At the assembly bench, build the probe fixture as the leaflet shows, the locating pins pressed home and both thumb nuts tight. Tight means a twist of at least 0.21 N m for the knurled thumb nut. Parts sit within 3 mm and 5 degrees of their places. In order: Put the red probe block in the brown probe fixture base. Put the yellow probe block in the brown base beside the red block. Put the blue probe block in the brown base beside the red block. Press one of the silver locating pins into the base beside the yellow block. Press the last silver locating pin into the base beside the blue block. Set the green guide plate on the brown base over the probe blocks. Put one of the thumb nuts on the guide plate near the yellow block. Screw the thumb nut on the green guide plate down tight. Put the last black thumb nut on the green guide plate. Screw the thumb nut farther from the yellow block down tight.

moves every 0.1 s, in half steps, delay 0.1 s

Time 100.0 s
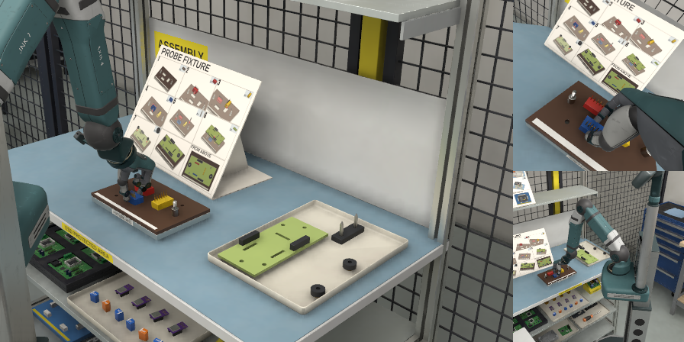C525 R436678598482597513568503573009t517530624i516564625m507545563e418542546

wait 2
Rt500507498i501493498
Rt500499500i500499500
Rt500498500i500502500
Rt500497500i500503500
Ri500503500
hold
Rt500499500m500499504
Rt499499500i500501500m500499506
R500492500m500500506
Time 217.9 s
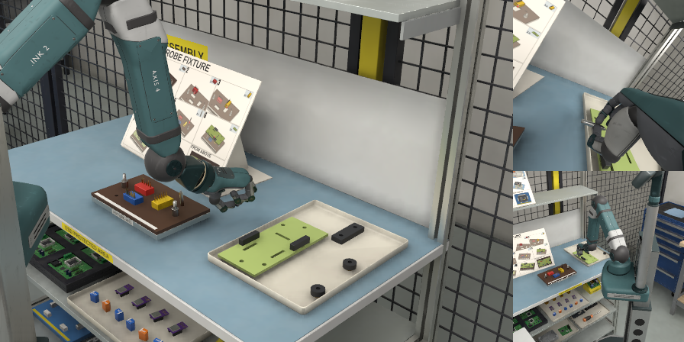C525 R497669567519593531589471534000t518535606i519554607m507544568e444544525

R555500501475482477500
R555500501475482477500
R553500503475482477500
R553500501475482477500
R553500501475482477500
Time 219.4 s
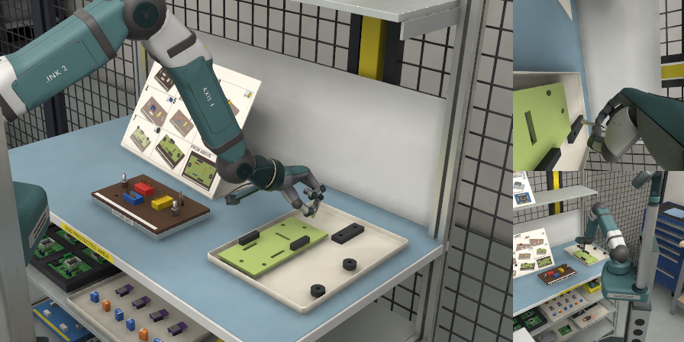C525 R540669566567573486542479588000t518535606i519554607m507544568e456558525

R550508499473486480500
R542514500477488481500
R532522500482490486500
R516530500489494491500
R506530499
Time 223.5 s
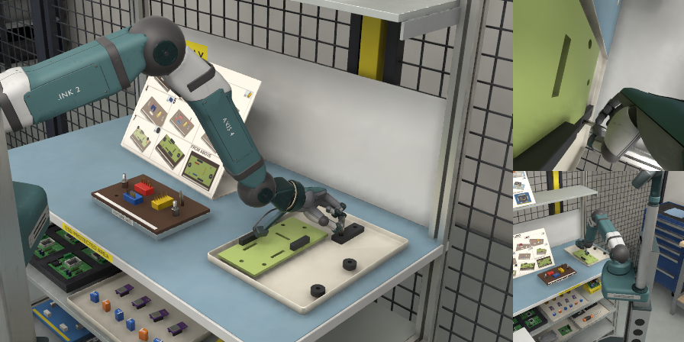C525 R553679566581555479527495596000t518536606i519554608m507544568e463573527

R500498500
R500496500
hold
hold
R500498498
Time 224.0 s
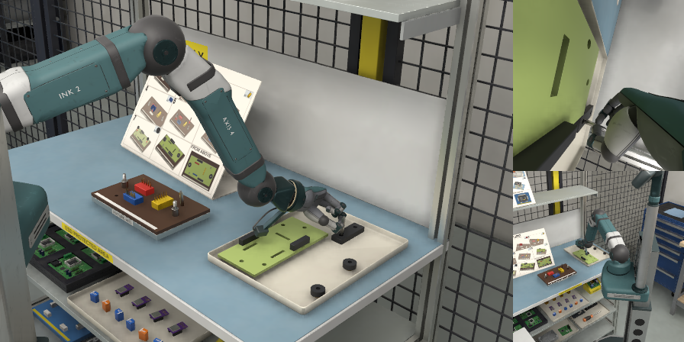C525 R553678566581555479527496596000t518536606i519554608m507544568e463573527

hold
R498500498
R498500498
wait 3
R500502500
hold
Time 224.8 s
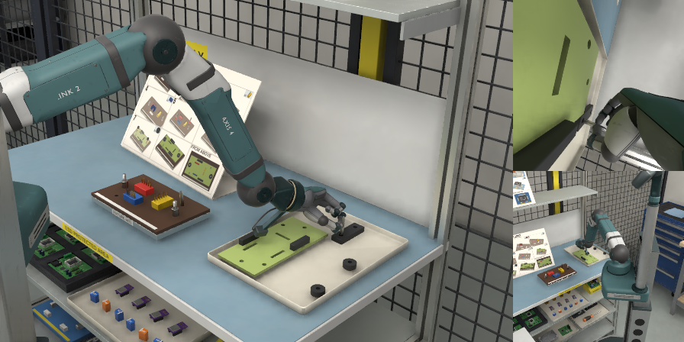C525 R553678565581555479528496596000t518536606i519554608m507544568e463572527

R500502500
R500502500
R500504500
hold
hold
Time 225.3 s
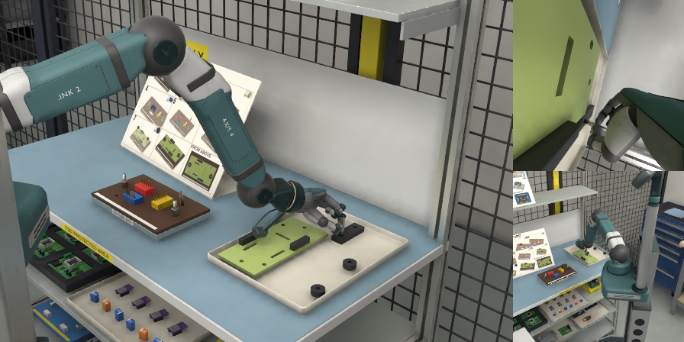C525 R553679565581555479528496596000t518536606i519554608m507544568e463573527

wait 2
R500502500500500502500
R498504500
R498504500501500504500
R498504500501502504500
R500502500501502504500
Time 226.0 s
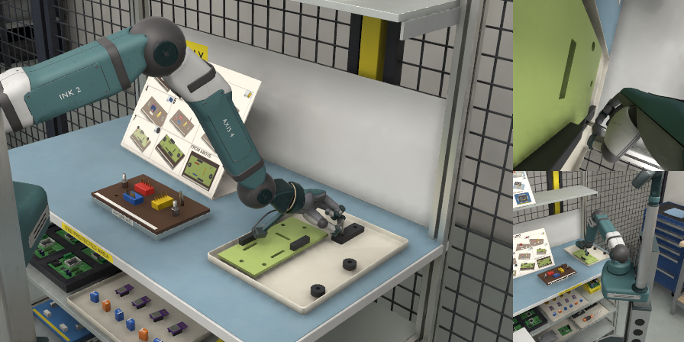C525 R552680565580556479528496596000t518536606i519554608m507544568e463573527

R500504500501500504500
R500504502501500504500
hold
hold
hold
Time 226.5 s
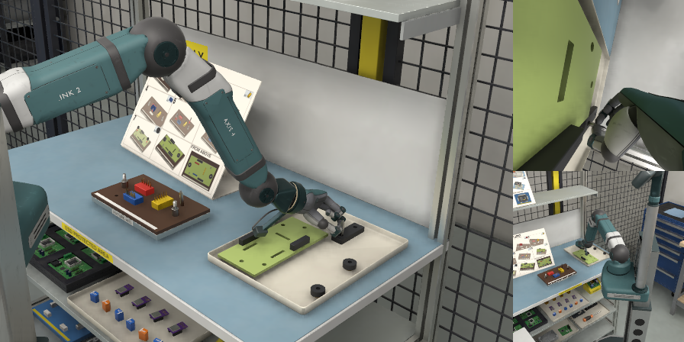C525 R552681566578558479529496596000t518536606i519554608m507544568e463573527

Rt500501500i500499499
Rt500499500i500499500
Rt500498500i500502500
Rt500495500i499505500
Rt500492501i499510500m500500502
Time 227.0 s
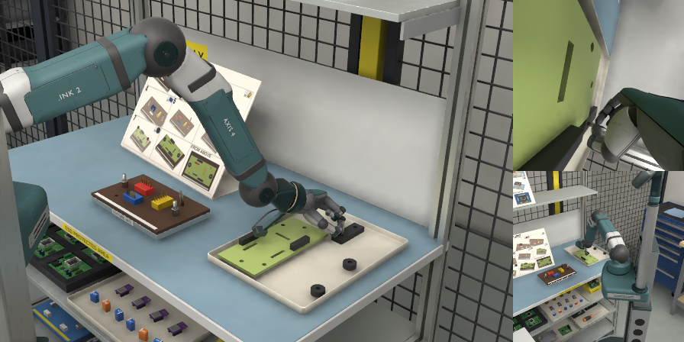C525 R552681566578558479529496596000t518535606i519555608m507544568e463573527

Rt500496500m500499503
Rm500499503
Rm500500504
R496494501
R488482502
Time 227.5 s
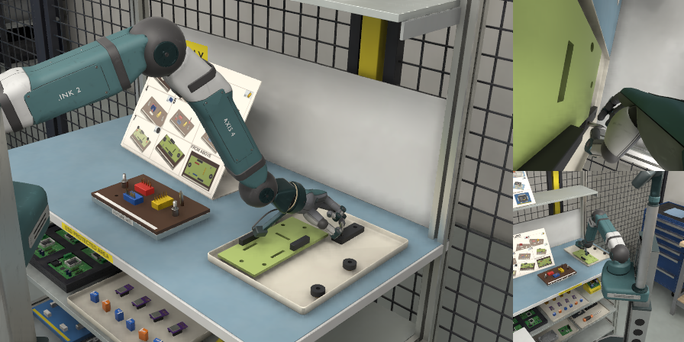C525 R552681566578558479529496596009t518530606i518564608m507543572e463573527

R480470505m499501501
R476462505500498502500
R480464505505502505500m500500501
R490472501512508514500
R498480500517514520500
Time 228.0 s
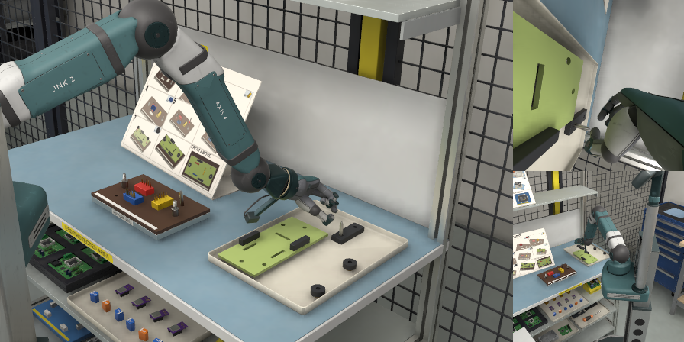C525 R548673567577561480529494596009t518530606i518564608m506543574e460566527

R502484500519516524500
R504486499520518526500
R506488497520520526500
R506490497520520526500
R506490499519522524500
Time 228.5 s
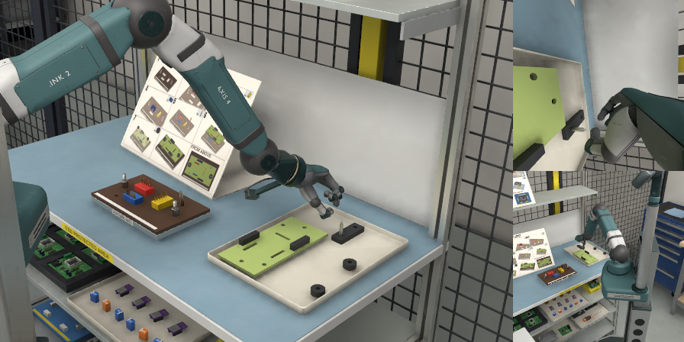C525 R548670567557580482548486587009t518530606i518564608m506543574e458560524

R506492499519522524500
R508492499519522524500
R508494497517524524500
R508492497517524524500
R508494497517524522500
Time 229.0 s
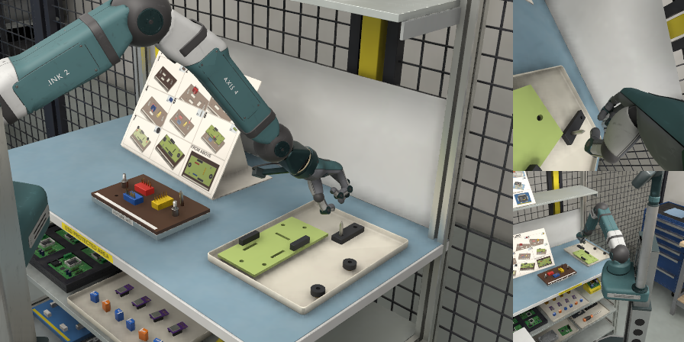C525 R549669566537592486566484574009t518530606i518564608m506543574e458560523

R508494497517524522500
R507494495517526522500
R508494497517526522500
R508494497517526520500
R506496497515526520500
